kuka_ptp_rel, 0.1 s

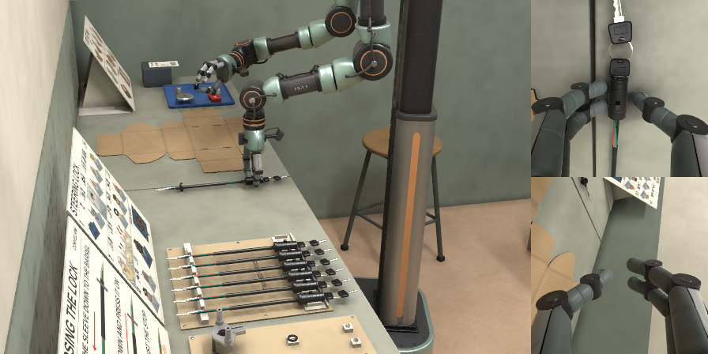R joints 0 1 75 85 -60 -108, 508 -41 199, 47 86 -21, -1 24 97, 16, tips 0 -17 145, 12 16 147, -12 16 147. L joints -12 -2 88 -2 -76 -71, 332 228 19, 0 0 -100, -32 95 0, 27, tips 0 23 145, 12 -22 147, -12 -21 147. Torso joints 931. Base. Camera 174 1969 804, 7 -91 -41, -100 -8 1

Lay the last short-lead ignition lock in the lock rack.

R: GRIP(15.7)
L: GRIP(23.4)
L: SET_thumb({thumb_x 0.0, thumb_y -4.0, thumb_z 0.0})
L: SET_index({index_x 0.0, index_y 3.7, index_z 0.1})
L: SET_middle({middle_x 0.0, middle_y 3.7, middle_z 0.1})
